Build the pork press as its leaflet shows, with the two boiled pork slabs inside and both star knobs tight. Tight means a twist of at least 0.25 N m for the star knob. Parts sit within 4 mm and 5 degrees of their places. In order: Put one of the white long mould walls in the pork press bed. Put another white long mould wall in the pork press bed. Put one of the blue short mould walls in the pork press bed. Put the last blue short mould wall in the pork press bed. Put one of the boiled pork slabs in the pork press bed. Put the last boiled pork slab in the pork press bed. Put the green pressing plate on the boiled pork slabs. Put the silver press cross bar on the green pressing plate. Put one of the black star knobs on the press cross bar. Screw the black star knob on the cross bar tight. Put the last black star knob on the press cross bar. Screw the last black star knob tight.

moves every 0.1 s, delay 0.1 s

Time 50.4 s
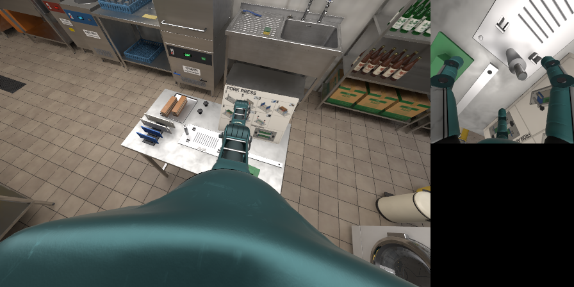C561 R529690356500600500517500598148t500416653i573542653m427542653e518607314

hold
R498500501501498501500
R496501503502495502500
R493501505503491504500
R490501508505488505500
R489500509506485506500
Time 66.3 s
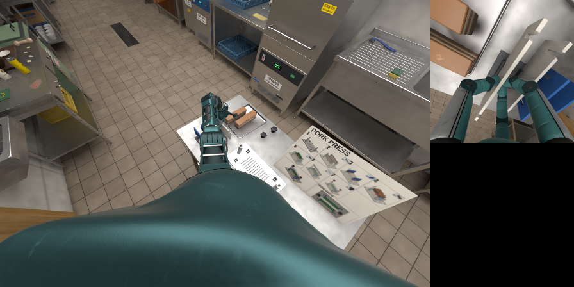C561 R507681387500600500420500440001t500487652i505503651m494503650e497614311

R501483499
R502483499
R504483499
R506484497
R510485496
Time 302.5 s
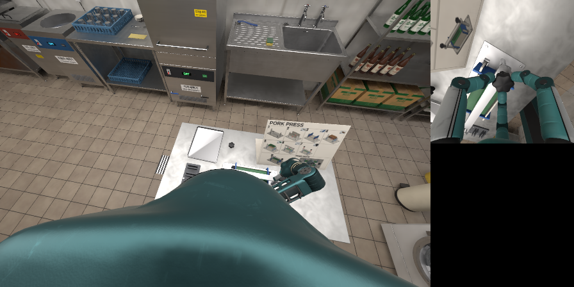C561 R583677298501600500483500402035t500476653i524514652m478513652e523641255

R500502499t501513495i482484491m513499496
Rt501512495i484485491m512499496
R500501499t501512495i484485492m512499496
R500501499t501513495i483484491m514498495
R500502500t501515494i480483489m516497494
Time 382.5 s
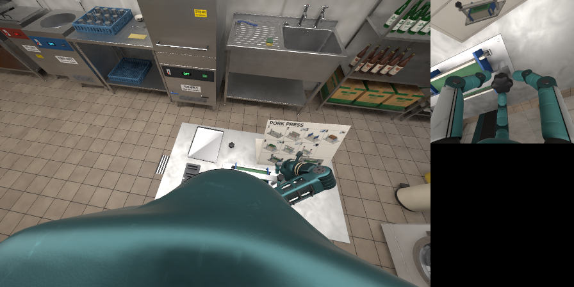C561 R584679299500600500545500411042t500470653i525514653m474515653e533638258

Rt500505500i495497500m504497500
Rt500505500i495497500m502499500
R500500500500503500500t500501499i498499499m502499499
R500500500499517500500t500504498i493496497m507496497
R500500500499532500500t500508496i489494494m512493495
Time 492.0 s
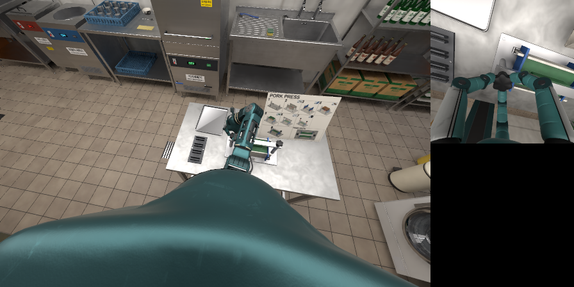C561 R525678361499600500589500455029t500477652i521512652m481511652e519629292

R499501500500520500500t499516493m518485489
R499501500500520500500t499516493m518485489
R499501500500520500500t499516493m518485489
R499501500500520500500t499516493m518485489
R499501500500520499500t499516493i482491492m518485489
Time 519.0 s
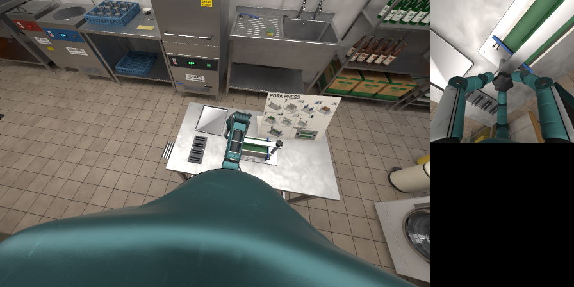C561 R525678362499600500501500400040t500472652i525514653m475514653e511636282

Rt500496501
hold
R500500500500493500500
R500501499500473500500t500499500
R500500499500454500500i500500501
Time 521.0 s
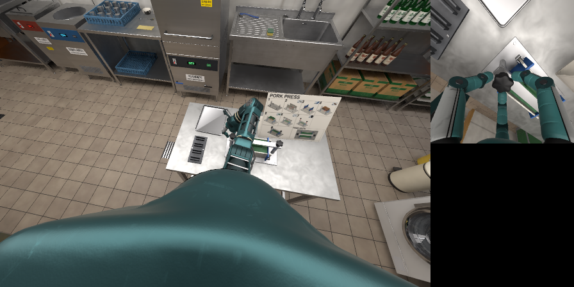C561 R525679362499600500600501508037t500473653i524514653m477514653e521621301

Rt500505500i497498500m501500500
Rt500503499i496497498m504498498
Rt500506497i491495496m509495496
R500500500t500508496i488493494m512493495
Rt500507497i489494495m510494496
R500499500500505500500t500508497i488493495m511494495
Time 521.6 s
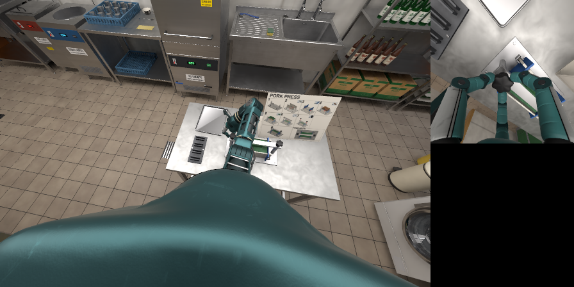C561 R525679362499600500600501507033t500476652i522513653m478513653e521621301

R500499500500521499500t500509496i487493494m512493494
R500500500500537499500
R500499500500545500500
R499499500500546500500
R499499500500547500500i487493494m513493494
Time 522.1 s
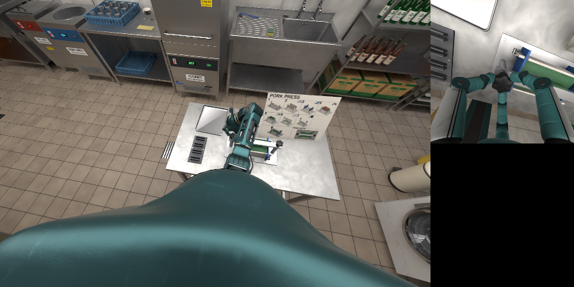C561 R525679362500600499587500451032t500476652i522513652m478512652e518629292

R499499500501547500500
R499499499501547500500
R499499499500546499500
R499499499500546499500
R499499500500541500500
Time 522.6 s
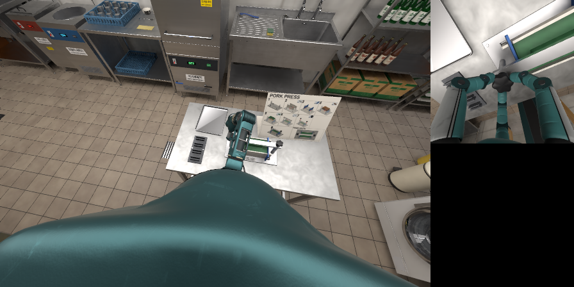C561 R525679362500600499523500403032t500476652i522513652m479512652e512635282

R499499500500525500500
hold
hold
Rt500508497i488494495m511494495
Rt500504499i495497498m505497498
Rt500499500i501500500m499500500
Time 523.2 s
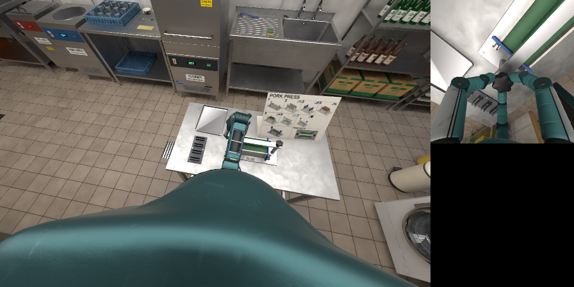C561 R525679362500600500501500400035t500475652i523513653m478513652e510636282

Rt500499500
Rt500498500i501501500m498501500
Rt500498500i501501500m498501500
Rt500496500i503502500m497502500
Rt500494500i505503499m495503500
Ri504502499
Ri502501500
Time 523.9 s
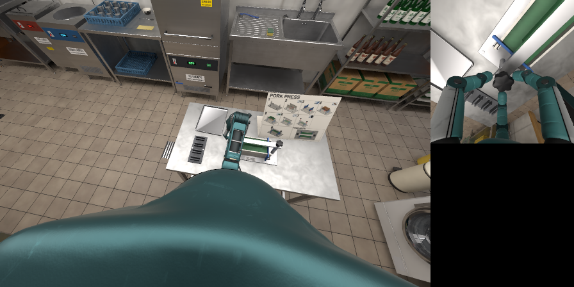C561 R525678362500600500501500400046t500469652i528516652m473516652e511636282

hold
R500500499500484500500
R500500499500462500500
R501500500500446500500
R501500501500442501500
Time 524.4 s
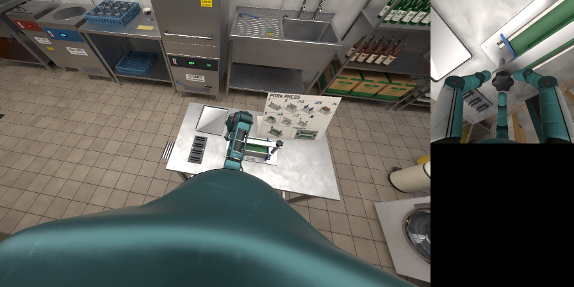C561 R525679362500600499544499410048t500468652i528516653m472516652e514634285

R501500501500442501500
R501500501500442501500
R500500500500441501500
R500499500500443501500
R499499500500458501500
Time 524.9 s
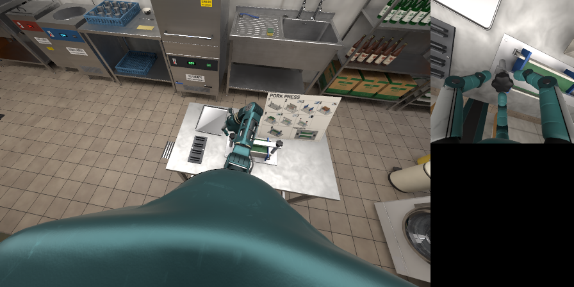C561 R526679362500600500600500491048t500468652i528516653m472516652e521623298

R499499501500480501500
hold
hold
Rt500501500i498499500m501500500
Rt500505500i495497500m504498500
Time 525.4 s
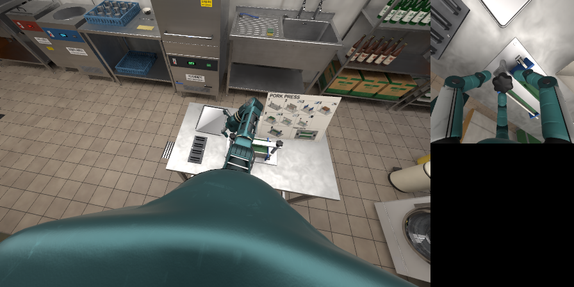C561 R525678362499600500600501508048t500468652i528516653m472516652e521620301

hold
Rt500505500i495497500m504498500
Rt500505500i495497500m504498500
Rt500504500i495497500m504498500
Rt500505500i495497500m504498500
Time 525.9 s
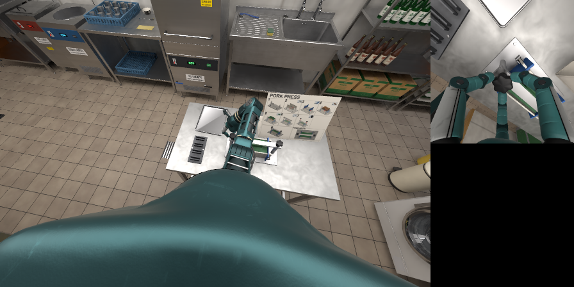C561 R525678362499600500600501508034t500476652i522512653m476514653e521620301

Rt500505500i499500499m499500500
Rt500503499i495497497m504497498
Rt500506497i490494495m510494496
Rt500509495i485492493m515492493
R501500500500513499500i486492494m514492494
R501500499500531499500
R501500499500543500500i487493494m512493495
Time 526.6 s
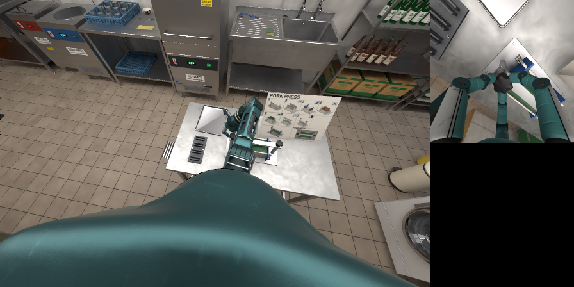C561 R525679362500600499600500496031t500478652i520512652m478513652e521623298

R501500499500546500500
R500500499500547500500t500508497
R500500498500547500500
R500500498500547500500
R499500498500547499500
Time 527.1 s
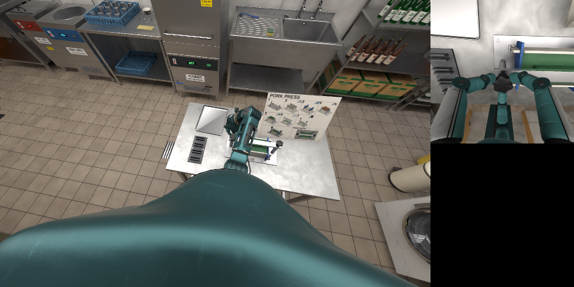C561 R526679362499600499567500425031t500477652i520512652m478513652e516632286

R499500498500547499500
R499500498500546499500
R498499499500533500500
R498499499500516500500
hold
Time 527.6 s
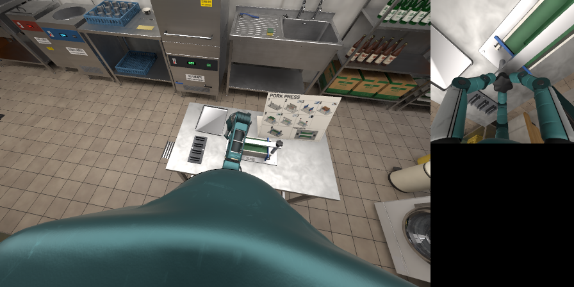C561 R526679362499600500503500400031t500477652i520512652m478513652e511636282

hold
R498499499500500499500t500508497i488494495m511494496
Rt500503499i495497498m505497498
Rt500499500i501500500m499500500
Rt500499500
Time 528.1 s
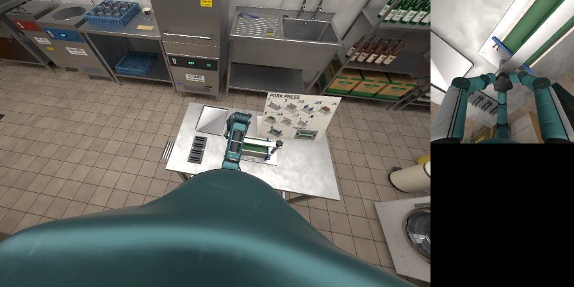C561 R526679362500600500501500400032t500477652i521512653m478513652e510636281

Rt500498500i501501500m498501500
Rt500498500i501501500m498501500
Rt500496500i503501500m496502500
Rt500493500i506504499m495503500
Rm497502500
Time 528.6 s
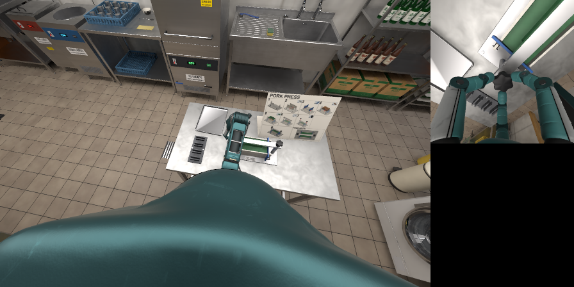C561 R525678362500600500501500400040t500473652i524514653m475515652e510636282

Rm498501500
R500500500500499500500i501501500
R500500500500484500500
R501500500500462500500
R501500500500447500500
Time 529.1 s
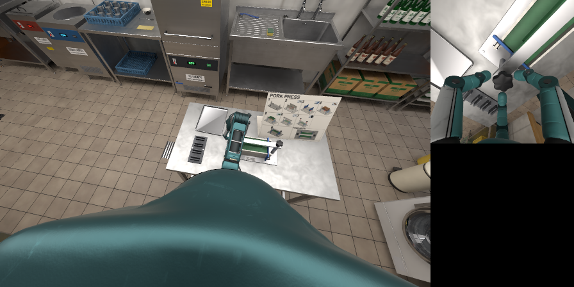C561 R525678362500600500516500401048t500468652i529517652m472516652e512635283

R501500500500442501500
R501500500500442501500
R501499501500442501500
R500499501500442501500
R500499501500442501500
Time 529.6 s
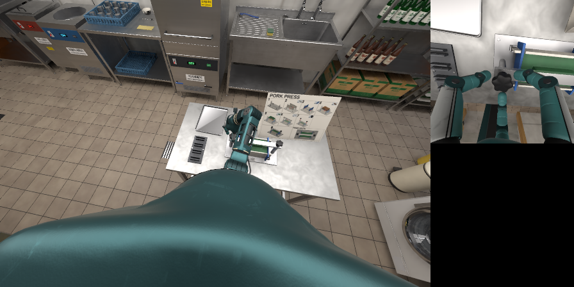C561 R525678362500600500592500461048t500468652i529516652m472516652e520626295

R500500500500458501500
R500500500500480500500
hold
hold
Rt500501500m501500500
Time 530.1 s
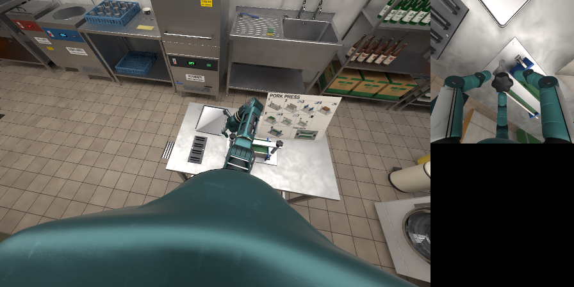C561 R526678362500600500600500508048t500468652i529516652m472516652e521621301

Rt500504500i496498500m504498500
hold
Rt500504500i496498500m504498500
Rt500504500i496498500m504498500
Rt500504500i496498500m504498500
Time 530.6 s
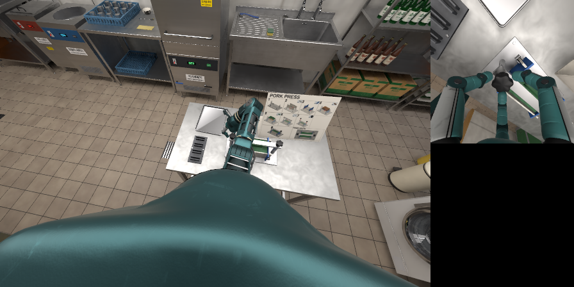C561 R526679362500600500600500508040t500472652i525514652m476514652e521621301

Rt500504500i496498500m500500499
Rt500502499i497498499m503498499
Rt500505498i493496497m508495497
Rt500506497i491495496m510494496
hold
R500500500500512500500t500507497i491495496m510494496
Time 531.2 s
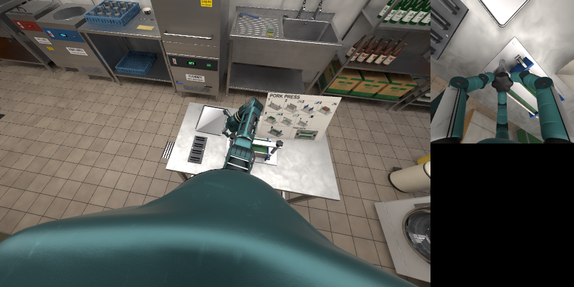C561 R526679362500600500600500508035t500475652i523513652m477513652e521621301

R500500500500530500500i490494496m511494496
R500499500500543500500t500505498i493496497m508495497
R500499500500547500500
R499500500500547500500t500506498i492495497m509495497
R499500500500547500500t500507498m509494496
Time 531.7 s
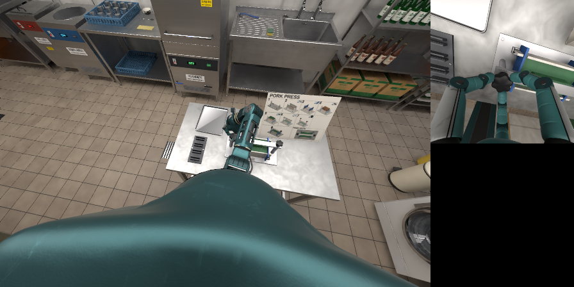C561 R526679362500600499582500443034t500475652i522513652m478513652e518630291

R499500500500546500500t500508498i490494496m511494496
R499500500500546500500t500508497i489494495m511493495
R499500499500546499500
R499499499500546499500
R499499500501533499500
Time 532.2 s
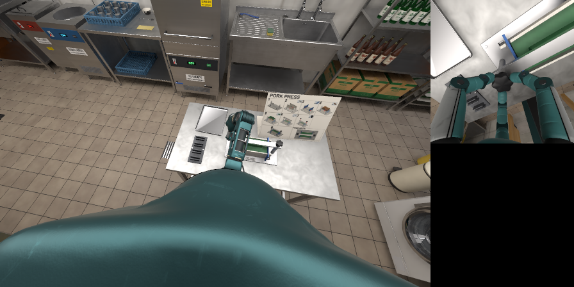C561 R526679362499600499515499401033t500475652i522513652m479512652e512635282

R499499500501516500500
R499499500500504500500
hold
Rt500507497i490494496m510494496
Rt500503499i496497498m504497498
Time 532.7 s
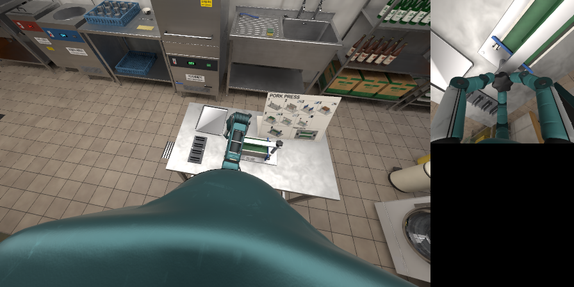C561 R525679362499600500501500400033t500475652i522513652m479512652e510636282

Rt500499500i501500500m499500500
Rt500499500
Rt500498500i501501500m498501500
Rt500498500i501501500m498501500
Rt500496500i503502500m496502500
Rt500495500i504502500m496503500
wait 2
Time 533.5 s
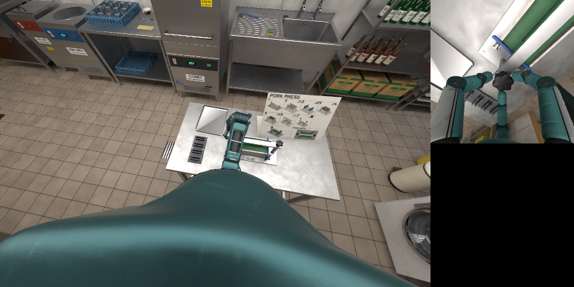C561 R525678362499600500501500400045t500469652i527516652m474515652e511636282

R500500500500499500500
R500500499500484500500m499501500
R500500499500462500500t500499500
R501500500500447500500
R501500501500442500500
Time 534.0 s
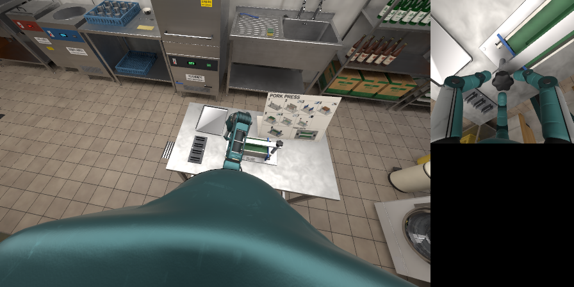C561 R525678362500600500534500406048t500468652i528516652m472516652e514634284

R501500501500441501500
R500500501500441501500
R500500500500442501500
R500499500500443500500
R500499500500459501500
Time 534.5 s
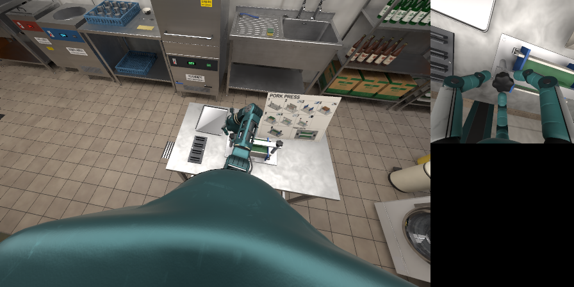C561 R525679361500600500598500481049t500467652i528516652m472516652e520624298

R500499501500480501500
R500500500
hold
hold
Rt500504500i496498500m504498500
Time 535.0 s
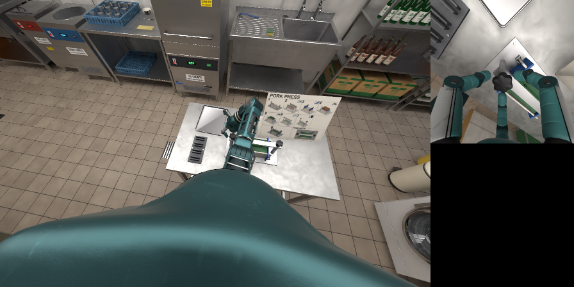C561 R525678362499600500600501509049t500467652i528516652m472516652e521621301

hold
hold
Rt500504500i496498500m504498500
Ri496498500m504498500
Rt500504500i496498500
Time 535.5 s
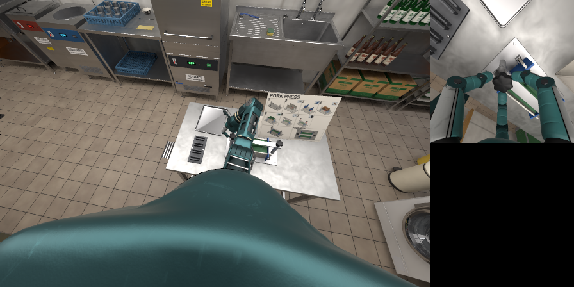C561 R525678362499600500600501508038t500473652i524514652m476514652e521621301

Rt500504500i496498500m504498500
Ri501500500m499500500
Rt500504501
Rt500501499i496497498m504497498
Rt500504498i490494496m510494496
R501500500500501500500t500506497i489493496m512493496
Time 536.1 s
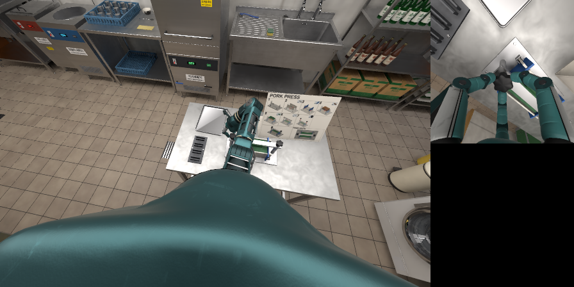C561 R525678362499600500600501508033t500477652i521512652m478513652e521621301

R500500500500513500500t500505498i491495497m510495497
R500500500500531499500
R500500500500543500500t500506498m510494496
R500500500500546500500i490494496
R500500500500546500500t500507497i489493495m511493495
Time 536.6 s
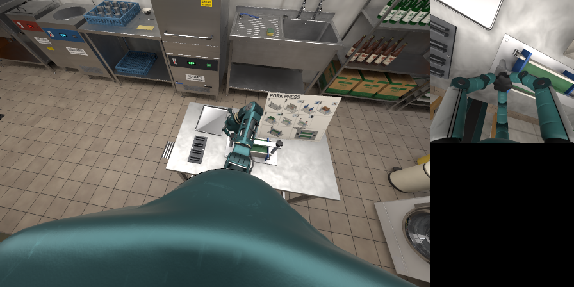C561 R526678362500600500591500458031t500477652i521512652m479512652e519628293

R500500500500547500500t500508496i488493494m512493494
R500500500500547500500t500508497
R499500499500546500500i488493495
R499500499500546500500m512492495
R499500499500546500500
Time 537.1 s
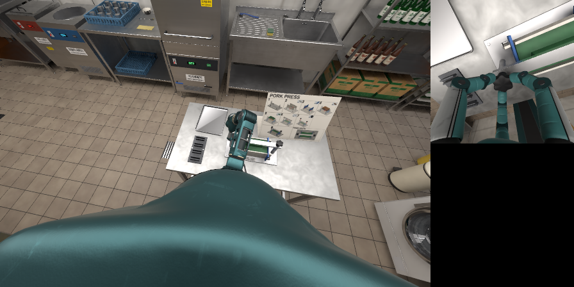C561 R526678362499600500531500405031t500477652i521512652m479512652e513635283

R499500499500534499500
R498500499500516499500
hold
hold
Rt500507497i489493495m510493495
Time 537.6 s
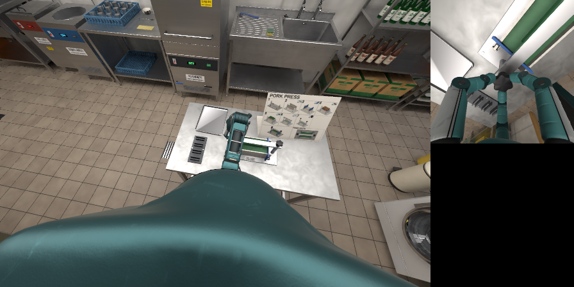C561 R525678362500600500501500400031t500477652i521512652m479512652e510636282

Rt500503499i495497498m505497498
Rt500499500i501500500m499500500
hold
R499500499t500498500i501501500m498501500
Rt500498500i501501500m498501500
Rt500496500i503502500m496502500
R500500500t500494500i506503500m495503500
Rt500494500
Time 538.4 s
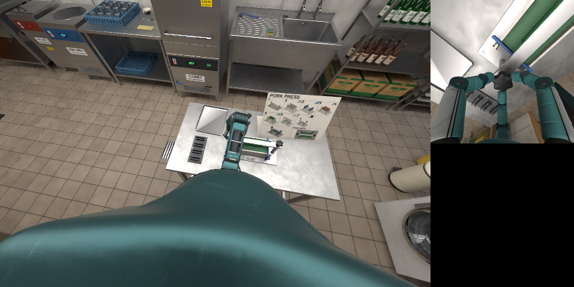C561 R525678362500600500501500400039t500473652i525514653m476514652e510636282

Ri503502500
hold
R500500500500484500500
R500500500500462500500
R501500500500446500500
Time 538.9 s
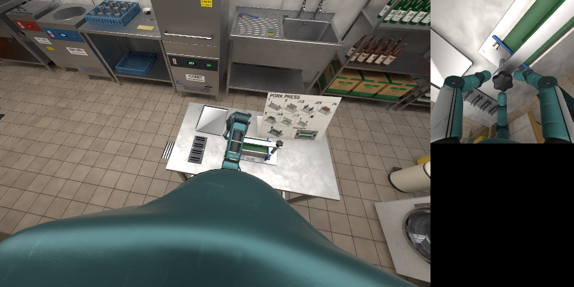C561 R525678362500600500516500401048t500468652i529516653m472516652e512635283

R501500500500442501500
R501500501500441501500
R500500501500442501500
R500499501500442501500
R500499500500443501500
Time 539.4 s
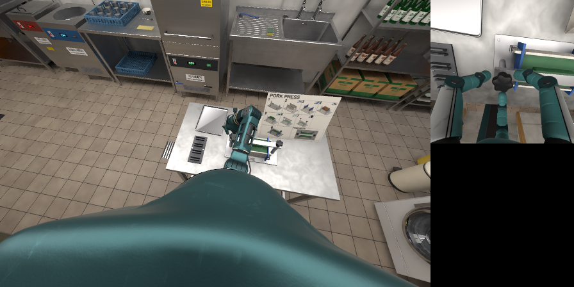C561 R525679362500600500592500461048t500468652i529516653m472516652e519626295

R500499500500458501500
R499500500500480501500
R500500500
hold
hold
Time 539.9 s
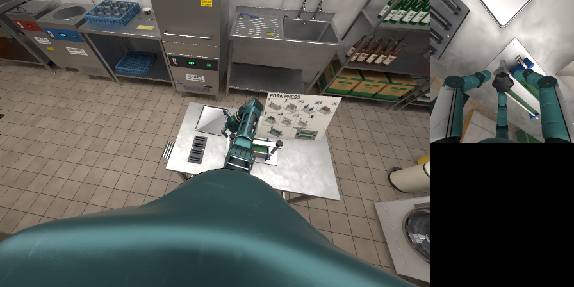C561 R525678362499600500600501508048t500468652i529516653m472516652e521621301

hold
hold
R500501501500500499500
hold
R500500500
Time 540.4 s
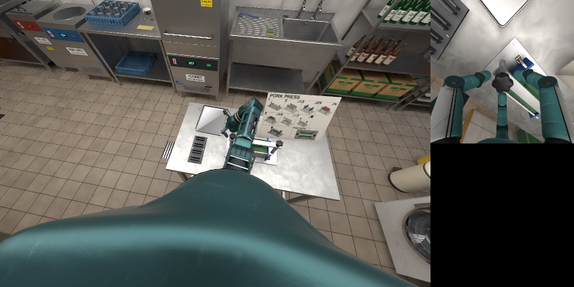C561 R525679362500600500600500508048t500468652i529516653m472516652e521621301

hold
hold
Rt500503501i496498500m503498500
Rt500504501i495497500m504497500
Rt500504500
Rt500506500i495497500m504497500
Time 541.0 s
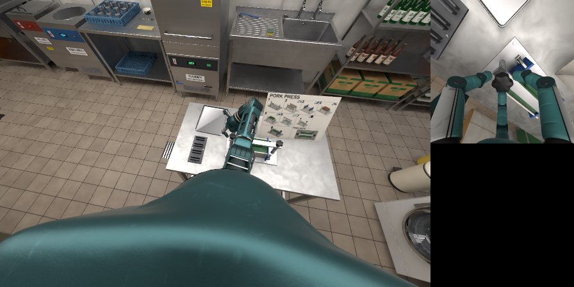C561 R525679362500600500600500508041t500471653i525514653m475514653e521621301

Rt500506500i495497500m501500500
Rt500505500i499499500
Rt500502499i495497498m505497498
Rt500505497i491495496m510494496
R500500500500505500500t500506496i489494495m512493495
R500500500500521500500t500507497m510494496
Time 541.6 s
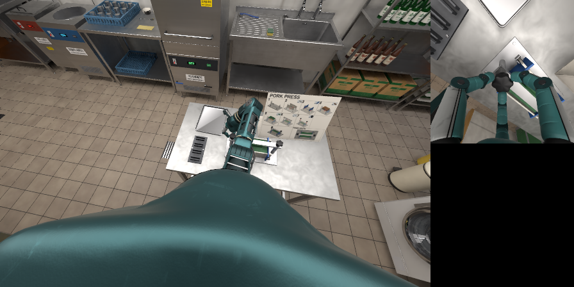C561 R525679362500600500600500506036t500475652i523513653m476514652e521621301

R500500500500537500500i490495496
R500499500500546500500m510494496
R500500500500547500500i490495496m511494496
R500500499500547500500t500507497i488494495m512493495
R499500499500546500500t500508497i487493495m513493495
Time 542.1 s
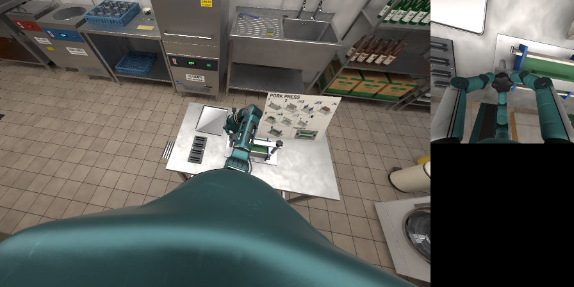C561 R526679362500600499577500437035t500475652i522513652m477513652e517630290

R499500499500546500500i487493494
R499500500501547499500
R499500500500547499500i487493494
R498500500500541499500i487494495
R498500500500525500500
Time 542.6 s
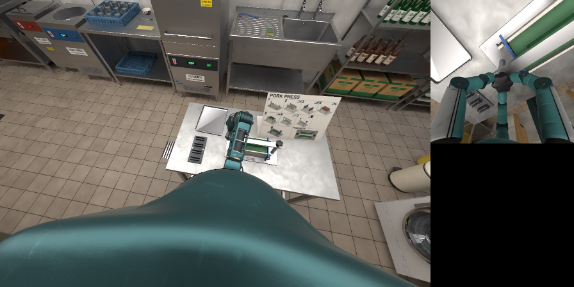C561 R526679362499600499509499400034t500476652i522513652m478513652e511635282

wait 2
Ri488494495m510494496
Rt500503499i495497498m505497498
Rt500499500i501500500m499500500
hold
R499500500t500498500i501501500m498501500
